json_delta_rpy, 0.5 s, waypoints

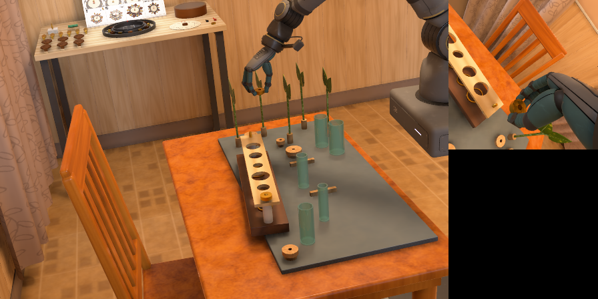R 525 -135 227, 0 0 -100, 98 18 0, 20, tips 14 22 105, 18 56 105, 4 54 105. Base. Camera 752 1483 845, -6 -90 -43, -99 12 -11

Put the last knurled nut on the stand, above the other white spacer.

{"arm": {"position": {"x": 30.2, "y": 20.1, "z": -33.7}, "rotation": {"roll": 0.3, "pitch": 0.0, "yaw": 17.8}, "grip": 0.07, "thumb": {"thumb_x": 0.0, "thumb_y": 9.0, "thumb_z": -2.0}, "index": {"index_x": -0.5, "index_y": -5.5, "index_z": -1.5}, "middle": {"middle_x": 0.1, "middle_y": -2.1, "middle_z": -0.9}}, "base": {"forward": 0.2, "left": 0.1, "turn_left": 0.0}}
